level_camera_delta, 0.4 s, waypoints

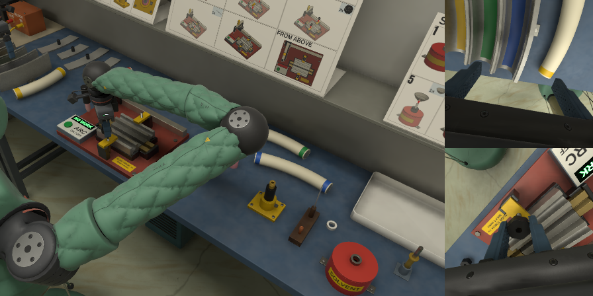R -311 866 987, 0 100 0, -40 0 92, 31. L -787 825 1376, 0 100 0, 80 0 -61, 110. Camera 992, 6 68 73, 100 -8 0

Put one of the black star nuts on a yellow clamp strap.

R500518500501500499469 L500500500500500500500
